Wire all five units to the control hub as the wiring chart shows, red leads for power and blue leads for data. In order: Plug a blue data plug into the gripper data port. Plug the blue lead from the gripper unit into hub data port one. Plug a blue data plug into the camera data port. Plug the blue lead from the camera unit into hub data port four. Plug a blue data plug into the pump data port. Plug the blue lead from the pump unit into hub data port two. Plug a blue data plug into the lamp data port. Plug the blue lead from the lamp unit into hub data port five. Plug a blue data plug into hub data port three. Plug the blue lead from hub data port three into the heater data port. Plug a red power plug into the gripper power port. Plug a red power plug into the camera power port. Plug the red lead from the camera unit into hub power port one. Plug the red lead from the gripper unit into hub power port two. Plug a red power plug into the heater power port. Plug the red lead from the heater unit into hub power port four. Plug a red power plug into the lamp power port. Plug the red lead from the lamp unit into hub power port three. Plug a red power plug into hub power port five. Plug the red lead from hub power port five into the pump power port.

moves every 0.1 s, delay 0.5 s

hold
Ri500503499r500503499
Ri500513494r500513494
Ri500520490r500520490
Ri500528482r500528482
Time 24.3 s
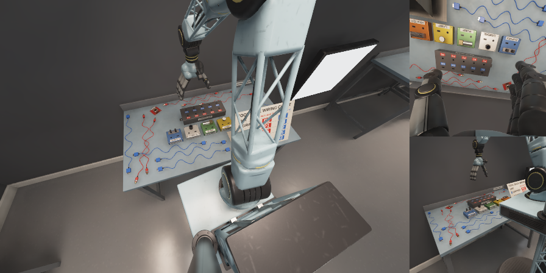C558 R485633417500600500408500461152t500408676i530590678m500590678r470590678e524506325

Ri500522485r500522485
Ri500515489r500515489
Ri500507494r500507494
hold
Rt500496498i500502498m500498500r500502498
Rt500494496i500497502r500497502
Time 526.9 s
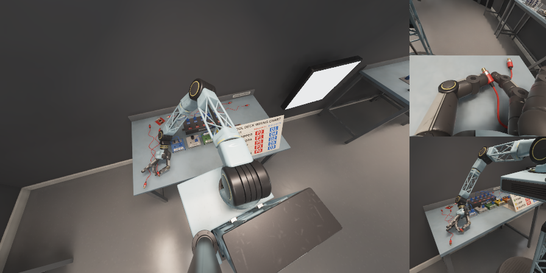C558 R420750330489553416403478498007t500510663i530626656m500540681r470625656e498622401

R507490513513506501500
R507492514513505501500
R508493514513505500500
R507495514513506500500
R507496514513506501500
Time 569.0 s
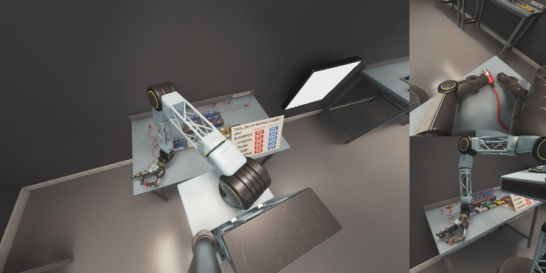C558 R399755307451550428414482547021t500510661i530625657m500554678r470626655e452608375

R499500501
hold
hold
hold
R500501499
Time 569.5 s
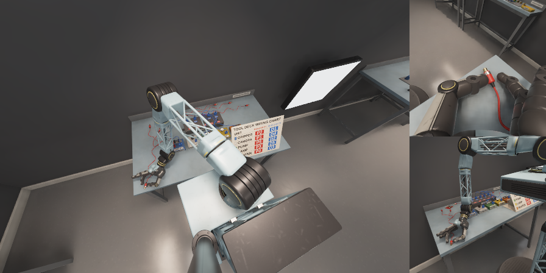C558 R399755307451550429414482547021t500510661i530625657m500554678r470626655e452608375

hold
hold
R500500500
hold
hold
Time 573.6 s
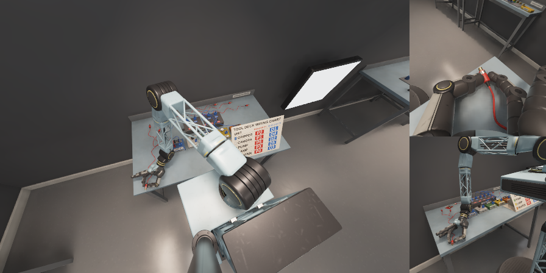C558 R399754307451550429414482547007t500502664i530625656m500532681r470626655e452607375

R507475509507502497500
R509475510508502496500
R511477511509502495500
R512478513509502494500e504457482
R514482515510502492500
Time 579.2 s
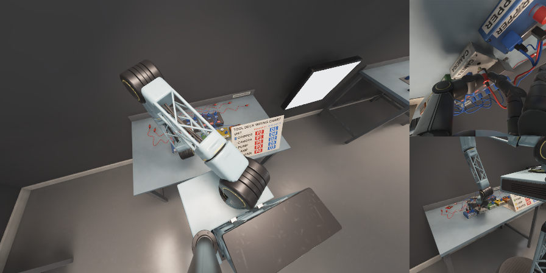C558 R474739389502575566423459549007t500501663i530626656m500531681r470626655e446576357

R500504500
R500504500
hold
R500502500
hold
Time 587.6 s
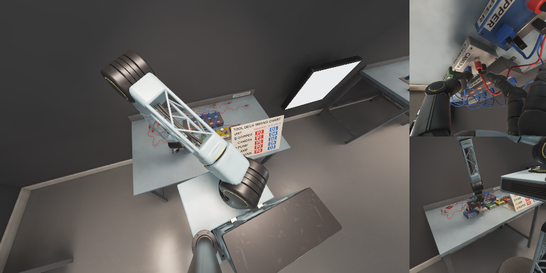C558 R471734391522583552425480564027t500476676i530625657m500527678r470624657e443562343

R498500502494504496500
R500500501494504496500e523493531
hold
hold
hold
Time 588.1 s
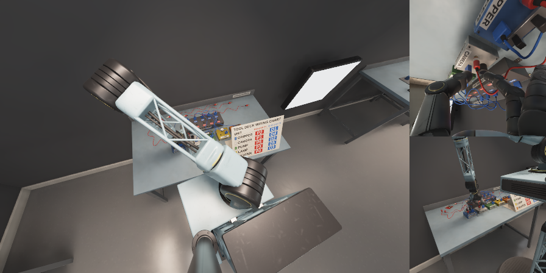C558 R470733393530586542429491570023t500476675i530621661m500523678r470624658e437563333

R501500501
hold
hold
hold
R500501500t500503500m500497500
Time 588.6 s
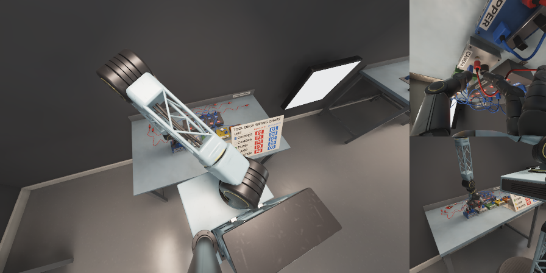C558 R469733393537587534432500573023t500476675i530623658m500522678r470624658e444561342

R501503499t500504500m500496500
R501504499m500496500
R500504499t500504500m500496500
R500504499t500504500m500496500
R500505499t500500501m500499500r500501499
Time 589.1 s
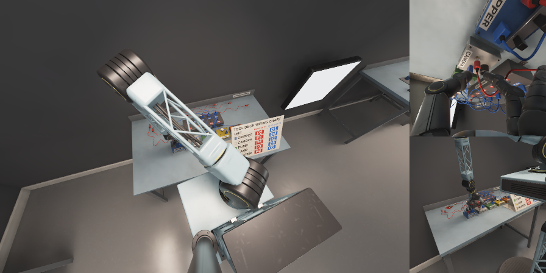C558 R469733393537587534432500573023t500476675i530623658m500522678r470624658e444561342

R500504500t500507498i500499500m500488496r500499501
R500503500t500501500i500501499m500499500r500501499
R501502500t500505498m500493498r500501499
R501502499t500510496i500499500m500487494r500497502
R500502499t500511495i500494505m500483492r500492506
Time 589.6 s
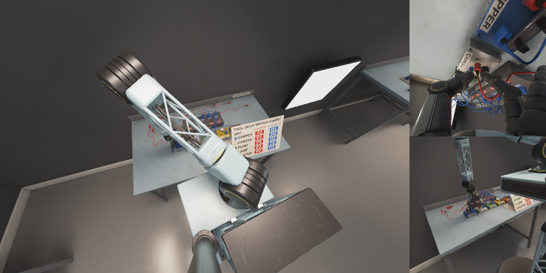C558 R469735393537587534432500573014t500480675i530623658m500518678r470624658e442563342

R499502499t500509497i500492506m500487495r500491507
R499502499t500506498i500495504m500491497
R500503499t500507498i500497502m500490496r500499500
R500503498t500506498i500496503m500491496
R500503498t500502500i500499501m500496499r500504497
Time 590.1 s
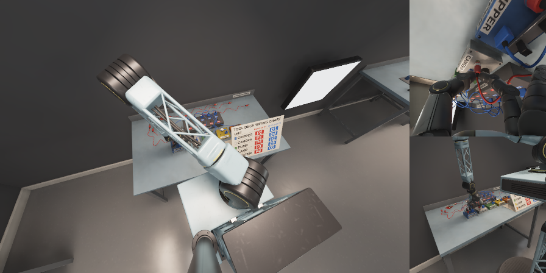C558 R470737393537587534432500573003t500485675i530621661m500511676r470621660e441564342

R500504499i500501499m500497499r500507495
Ri500504497r500509494
R500504500
R500505499
R500505499
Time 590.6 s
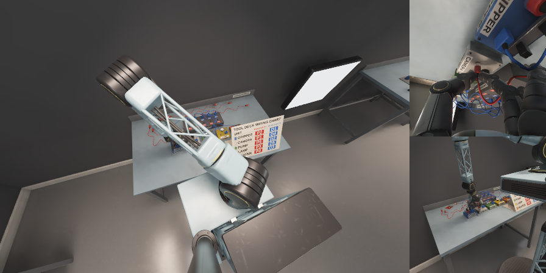C558 R469737393537587534432500573002t500486674i530612667m500511676r470607671e441565342

R501506500
R501505500
hold
Rr500501499
hold
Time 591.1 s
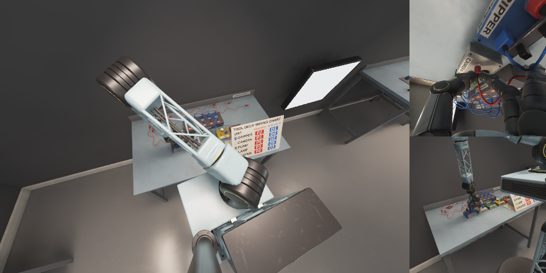C558 R469738392537587534432500573003t500485675i530613667m500511676r470613667e440565342

Ri500503498
R501502500t500501500i500504497m500498500r500505496
R501501500t500497500i500505496m500503501r500509492
R501500500t500492501i500506495m500508502r500509493
R500499500t500491501m500510502
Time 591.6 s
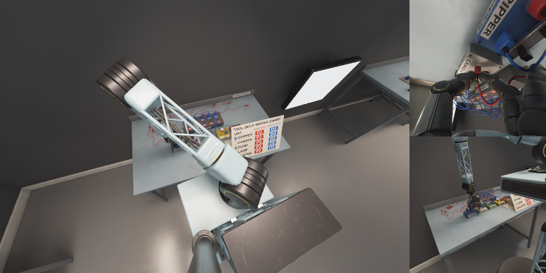C558 R469739392537587534432500573003t500485675i530613667m500512676r470614666e440566342

R500498500i500505496m500509502
R500496500i500505496m500504500r500505496
R500491499i500505496r500505495
R498484498i500504497r500504496e510483499
R495476499501501501500r500504496
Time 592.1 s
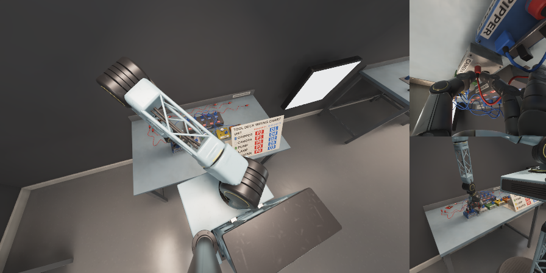C558 R469738392537587534432500573008t500483675i530617663m500514677r470615665e440566342

R491470500502503502500e517472495
R486468502504507505500
R481469503506510507500e513473487
R478470505507511508500
R477470506508511508500
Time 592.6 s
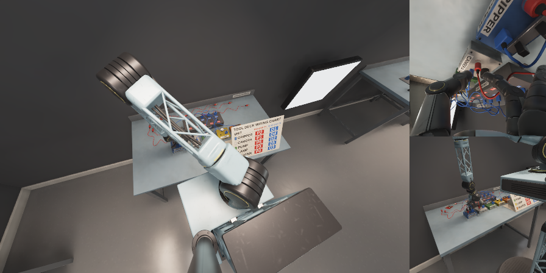C558 R469734392537587534432500573022t500476676i530623658m500521678r470621660e443562341

R484477505506508506500
R493490502e501493492
hold
R500501500500500500500
hold
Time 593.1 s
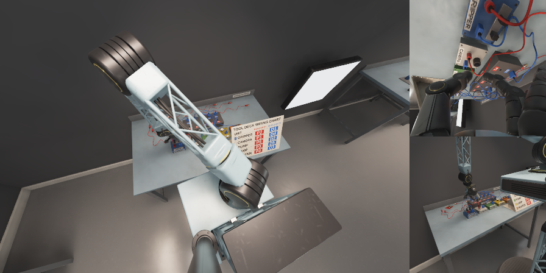C558 R461720393533587536441489580022t500476676i530624658m500521678r470621660e450547336

hold
R495498502503503502500
R487494506507507504500
R482493508509510506500
R482495509510511506500
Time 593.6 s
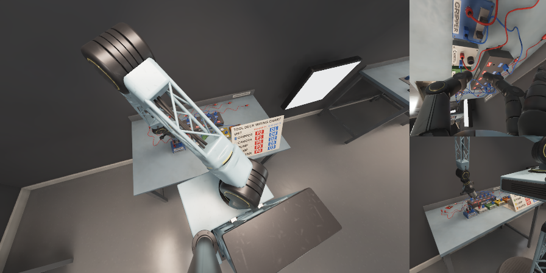C558 R456712394531587539450480584022t500476676i530624658m500521678r470621660e452543332

R483497509511511505500
R482497508511511505500e478513475
R481497508511510506500
R482497508511510506500
R482497509512511505500
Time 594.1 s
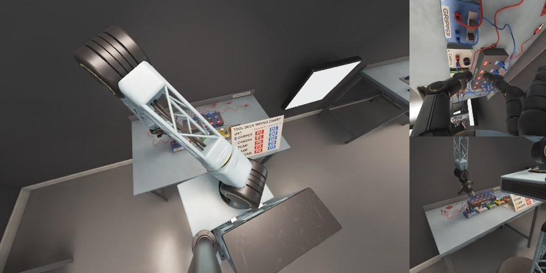C558 R452711396530585543457473586022t500476676i530624658m500521678r470621660e449544328

R483498508512511505500
R482497509511510505500
R482497509511510505500
R483497510511511505500
R483498509511511506500
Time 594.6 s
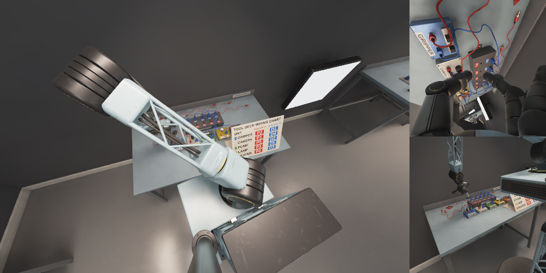C558 R442708401531579553481451585022t500476676i530624658m500521678r470621660e439550318

R482497509511510506500
R482498508511510505500
R483497509511511505500e486521489
R482498509511511505500
R481501508511510506500
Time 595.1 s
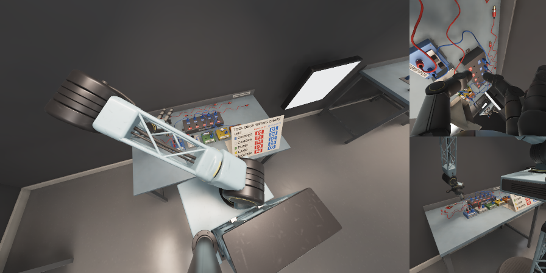C558 R433707406536570561503433575022t500476676i530624658m500521678r470621660e431558311

R482506508510509508500
R482510509509508510500
R481513509509508511500
R480514508508508511500
R480515508508508511500e490525496
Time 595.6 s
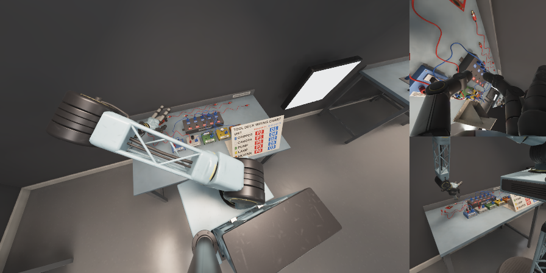C558 R423705411542562566524422557022t500476676i530624658m500521678r470621660e424568306

R480514508508508512500
R480514507508507512500
R480514508508507511500
R481515508509508511500e496523507
R481515509509508512500
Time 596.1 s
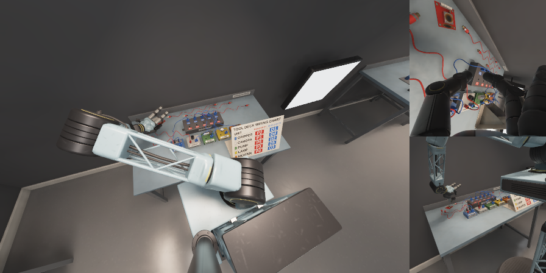C558 R413711416543558569547420538022t500476676i530624658m500521678r470621660e419580306

R481515509508507512500
R480515508508507512500e496524506
R480515508508507512500e498523512
R480516509508508511500
R481516509508508511500e499527512
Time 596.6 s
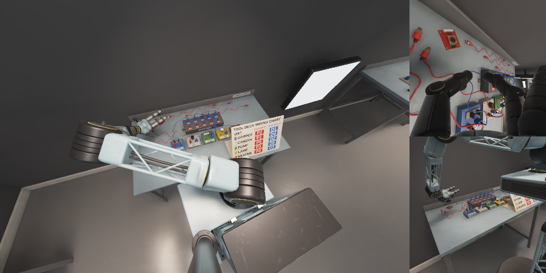C558 R402718420542556571567428517022t500476676i530624658m500521678r470621660e415593306

R479515508508507512500e501524514
R480515508508507512500
R482517509508508511500
R479518508509508511500e502537512
R480524508508508510500e507543520
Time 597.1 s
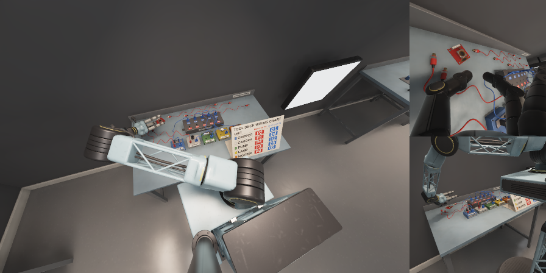C558 R391726425542554573582443495022t500476676i530624658m500521678r470621660e414606311

R482528509507507508500
R485527508506507507500
R488527505504505505500
R490518505504503504500
R495509503502502502500
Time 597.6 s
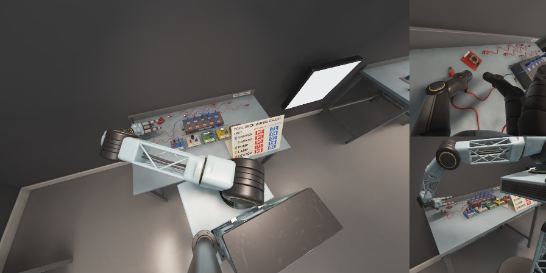C558 R380734429542551575589463474022t500476676i530624658m500521678r470621660e415622319

hold
hold
hold
Rt500518497i500503497m500511501r500506495
Rt500526489m500513502
